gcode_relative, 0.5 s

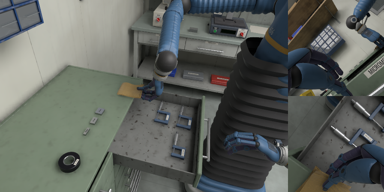R 623 223 115, 80 -15 -58, -59 1 -81, 7, tips 15 28 144, 23 50 143, 6 51 142, -10 52 137. L 217 448 100, 84 0 -54, -54 -1 -84, 39, tips 15 -14 144, 22 -69 142, 6 -69 142, -10 -69 137. Camera 428 1007 702, 18 -77 -61, -96 -26 5

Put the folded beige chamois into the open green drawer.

T1 G91 G1 X0.4 Y0.1 Z2.5 A0.0 B0.0 C0.0 S0.0
T1 M100 (thumb) -1.1 -3.7 0.0
T1 M100 (index) 0.1 -1.3 -0.8
T1 M100 (middle) 0.1 -6.9 -0.5
T1 M100 (ring) 0.0 -8.5 0.4
